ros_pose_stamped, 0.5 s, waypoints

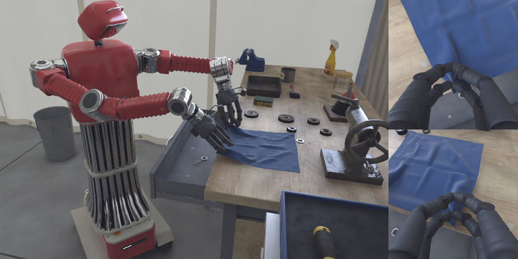R 702 240 206, 32 62 -72, 89 -45 0, 0, tips 18 -4 147, 18 6 148, -18 6 148, -18 -10 148. L 560 385 200, 31 13 -94, 39 -92 0, 0, tips 18 4 148, 18 -6 149, -18 -9 147, -18 6 148. Camera 1447 -352 744, -76 47 -45, 52 85 1
right_pose: {position: {x: 0.7016, y: 0.2404, z: 0.2058}, orientation: {x: -0.791, y: -0.485, z: -0.319, w: 0.193}}
right_gripper: {position: 0.0000}
right_thumb: {thumb_x: 0.0184, thumb_y: -0.0035, thumb_z: 0.1472}
right_index: {index_x: 0.0184, index_y: 0.0064, index_z: 0.1480}
right_middle: {middle_x: -0.0184, middle_y: 0.0061, middle_z: 0.1477}
right_ring: {ring_x: -0.0184, ring_y: -0.0098, ring_z: 0.1477}
left_pose: {position: {x: 0.5603, y: 0.3852, z: 0.1999}, orientation: {x: -0.965, y: -0.198, z: -0.169, w: 0.035}}
left_gripper: {position: 0.0000}
left_thumb: {thumb_x: 0.0184, thumb_y: 0.0041, thumb_z: 0.1478}
left_index: {index_x: 0.0184, index_y: -0.0057, index_z: 0.1487}
left_middle: {middle_x: -0.0184, middle_y: -0.0086, middle_z: 0.1473}
left_ring: {ring_x: -0.0184, ring_y: 0.0061, ring_z: 0.1475}

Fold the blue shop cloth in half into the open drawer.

right_pose: {position: {x: 0.7057, y: 0.2395, z: 0.2351}, orientation: {x: -0.784, y: -0.487, z: -0.326, w: 0.203}}
right_thumb: {thumb_x: 0.0184, thumb_y: 0.0130, thumb_z: 0.1384}
right_index: {index_x: 0.0184, index_y: -0.0185, index_z: 0.1339}
right_middle: {middle_x: -0.0184, middle_y: -0.0181, middle_z: 0.1345}
right_ring: {ring_x: -0.0184, ring_y: 0.0150, ring_z: 0.1353}
left_pose: {position: {x: 0.5594, y: 0.3888, z: 0.2292}, orientation: {x: -0.965, y: -0.199, z: -0.168, w: 0.038}}
left_gripper: {position: 0.0005}
left_thumb: {thumb_x: 0.0184, thumb_y: -0.0139, thumb_z: 0.1378}
left_index: {index_x: 0.0184, index_y: 0.0223, index_z: 0.1327}
left_middle: {middle_x: -0.0184, middle_y: 0.0154, middle_z: 0.1343}
left_ring: {ring_x: -0.0184, ring_y: -0.0180, ring_z: 0.1335}
